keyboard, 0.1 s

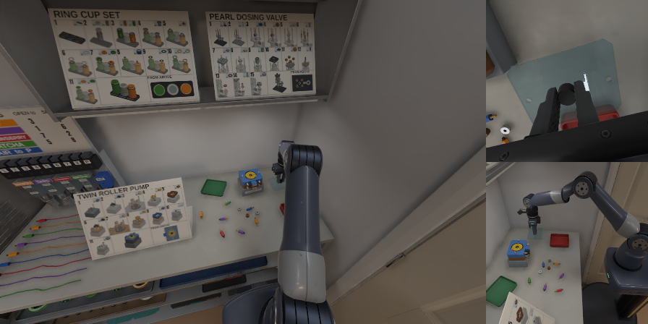R 217 663 668, 0 100 0, 95 0 30, 21. Base. Camera 774, 0 62 78, 100 0 0

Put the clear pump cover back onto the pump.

> a15 r16 w3 x10
